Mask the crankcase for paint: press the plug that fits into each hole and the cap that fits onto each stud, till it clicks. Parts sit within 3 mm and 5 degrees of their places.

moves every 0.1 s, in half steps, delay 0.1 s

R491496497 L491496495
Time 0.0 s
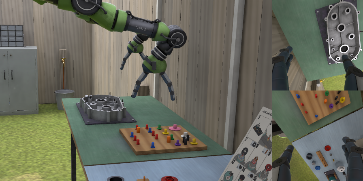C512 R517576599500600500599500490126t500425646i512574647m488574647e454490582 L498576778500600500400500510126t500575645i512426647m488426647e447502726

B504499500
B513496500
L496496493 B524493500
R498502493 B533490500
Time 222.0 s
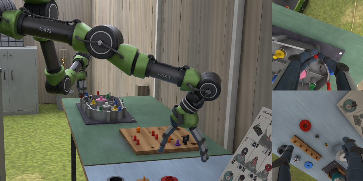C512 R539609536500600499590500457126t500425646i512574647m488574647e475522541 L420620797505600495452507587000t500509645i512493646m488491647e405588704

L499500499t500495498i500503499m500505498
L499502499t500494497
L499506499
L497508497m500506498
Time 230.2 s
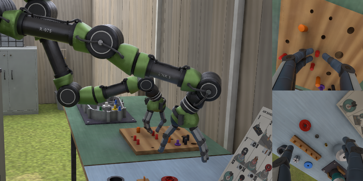C512 R539609536500600500590500457126t500425646i512574647m488574647e475522541 L522631664492600497587508549022t500520645i512481647m488481647e426592664

hold
L497500500
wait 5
L499498501
hold
hold
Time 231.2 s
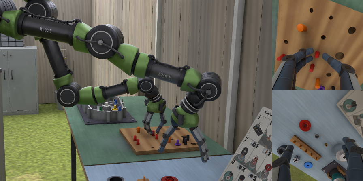C512 R539609536500600500590500457126t500425646i512574647m488574647e475522541 L522632664492600497587508549022t500520645i512481647m488481647e426592664

L499500501t500495500i500505500m500505500
hold
Lt500495500i500505500m500505500
Lt500495500i500505500m500505500
Lt500495500i500505500m500505500
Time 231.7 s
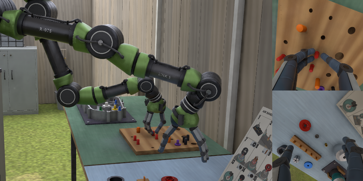C512 R539609536500600500590500457126t500425646i512574647m488574647e475522541 L522632664492600497587508549014t500516645i512485647m488485647e426592664

Lt500495500i500505500m500505500
Lt500495500i500505500m500505500
Lt500495500i500505500m500506500
Lt500501500i500505500m500501500
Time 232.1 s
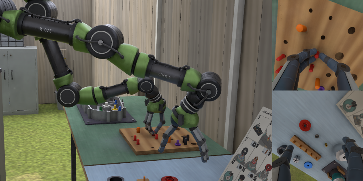C512 R539609536500600500590500457126t500425646i512574647m488574647e475522541 L522632664492600497587508549004t500511646i512490647m488489647e426592664

Lt500497498i500502499m500504498
Lt500496498
Lt500494498m500505498
Li500502499
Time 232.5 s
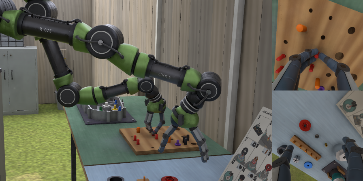C512 R539609536500600500590500457126t500425646i512574647m488574647e475522541 L522632664492600497587508549001t500510645i512494646m488490647e426592664

hold
L497496500
L497492500
L497486500
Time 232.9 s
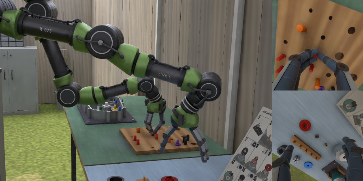C512 R539609536500600500590500457126t500425646i512574647m488574647e475522541 L522632664492600497587508549000t500508645i512494646m488491647e426592664

L497480500
L497472500
L499464501
L500456503
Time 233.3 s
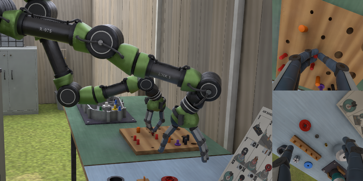C512 R539609536500600500590500457126t500425646i512574647m488574647e475522541 L522629664493600497587508549000t500508645i512494646m488491647e426591664

L496446507
L492438514500496500500
L484436534500492500500
L476440555500486500500
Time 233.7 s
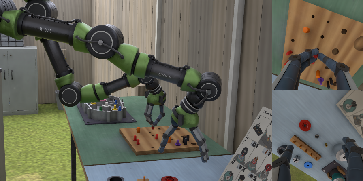C512 R539609536500600500590500457126t500425646i512574647m488574647e475522541 L522621665493600497587508549000t500508645i512494646m488491647e428591664

L471448577501480501500
L468458596501476501500
L464470611501472501500
L461480623500470500500
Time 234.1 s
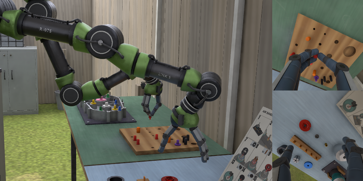C512 R539609536500600500590500457126t500425646i512574647m488574647e475522541 L518612676493600496582508557000t500508645i512494646m488491647e428591667

L457484627500470500500
L456486626500470500500
L457488624501470501500
L459492626501468501500
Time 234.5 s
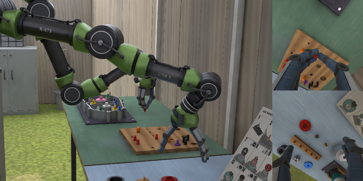C512 R539609536500600500590500457126t500425646i512574647m488574647e475522541 L512610696494600495571508570000t500508645i512494646m488491647e427591672

L460494627501468501500
L459496629503468500500
L456500629501468499500
L453502632501468499500
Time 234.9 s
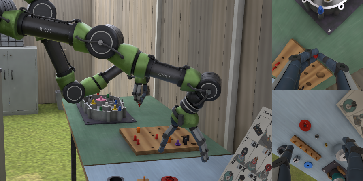C512 R539609536500600500590500457126t500425646i512574647m488574647e475522541 L505609717494600494557508582000t500508645i512494646m488491647e426591678

L453502632500468500500
L455502633501470501500
L456500632503470500500
L457498630503470500500
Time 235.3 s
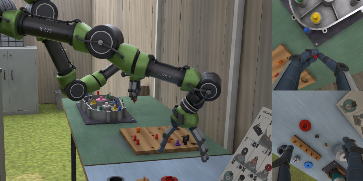C512 R539609536500600499590500457126t500425646i512574647m488574647e475522541 L498609738496600492542509590000t500508645i512494646m488491647e427589686

L456498629503468500500
L454496627503468500500
L454496627503468500500
L456494623501470499500
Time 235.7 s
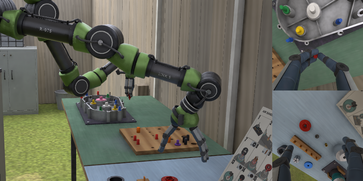C512 R539609536500600499590500457126t500425646i512574647m488574647e475522541 L492609760497600493525508596000t500508645i512494646m488491647e428586695

L456492623501470499500
L454494622501468499500
L453496617501470501500
L455500612501472501500
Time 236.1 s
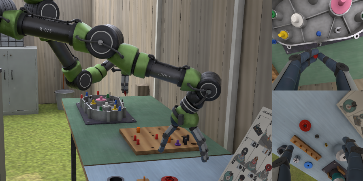C512 R539609536500600499590500457126t500425646i512574647m488574647e475522541 L485609780499600492508508599000t500508645i512494646m488491647e430581706

L462502604503474500500
L469504594503476500500
L473504581503480500500
L477506569503482500500
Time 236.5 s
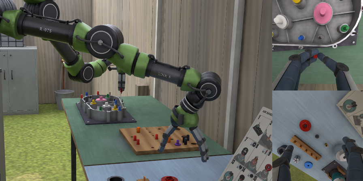C512 R539609536500600499590500457126t500425646i512574647m488574647e475522541 L479610798499600492493508599000t500508645i512494646m488491647e431573717

L479506557501486499500
L484508546501488499500
L487510534501490499500
L491514524
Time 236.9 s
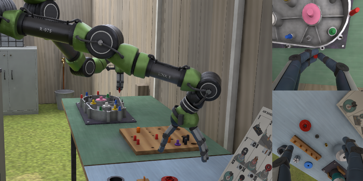C512 R539609536500600499590500457126t500425646i512574647m488574647e475522541 L475611809500600492484507598000t500508645i512494646m488491647e432568724

L493516513
L495518506
L496514499
L497512497
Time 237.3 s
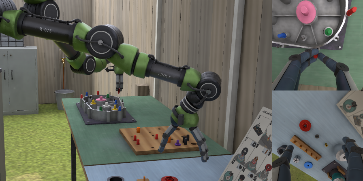C512 R539609536500600499590500457126t500425646i512574647m488574647e475522541 L475614812501600493481507598000t500508645i512494646m488491647e432566726

L497506497
L497504497
hold
hold
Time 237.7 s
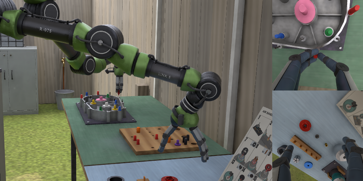C512 R539609536500600499590500457126t500425646i512574647m488574647e475522541 L474616812501600493481507598000t500508645i512494646m488491647e431566725

hold
hold
hold
hold
hold
L497496497
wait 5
L499500499
L499502499
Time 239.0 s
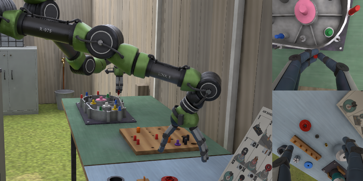C512 R539609536500600499590500457126t500425646i512574647m488574647e475522541 L474616812501600493481507598000t500508645i512494646m488491647e431566725

L499506499
L497506497
L497508497
L497508497
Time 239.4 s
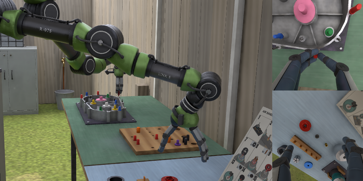C512 R539609536500600499590500457126t500425646i512574647m488574647e475522541 L474617812501600493481507598000t500508645i512494646m488491647e431566725

L499508499
L499508499
L499506499
L499504499
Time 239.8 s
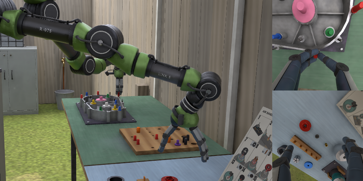C512 R539609536500600499590500457126t500425646i512574647m488574647e475522541 L474619812501600493481507598000t500508645i512494646m488491647e431566725

hold
L497500497
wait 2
L496500499
L494500500
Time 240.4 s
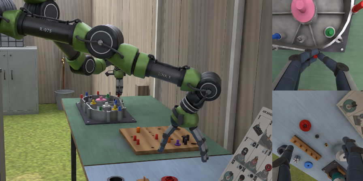C512 R539609536500600499590500457126t500425646i512574647m488574647e475522541 L474620812501600493481507598000t500508645i512494646m488491647e431566725

L494502500
L496504499
L497504500
L497506500
